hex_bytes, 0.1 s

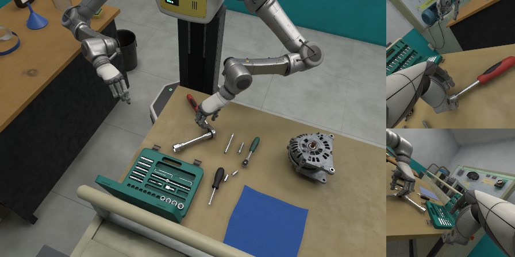R -249 841 763, 32 84 -44, 44 -55 -71, 33, tips 13 17 134, 16 85 135, 7 47 80, -11 43 71. L 70 943 745, 0 100 0, 90 0 43, 34, tips 14 -26 134, 25 -75 136, 6 -76 136, -11 -76 131. Camera 993, 1 80 60, 100 -1 0

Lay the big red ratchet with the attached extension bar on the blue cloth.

800800800800800800AF18008008008008008008008008008008008007FE80585B7FF8027F3ACF800800800800800800800800800800800800
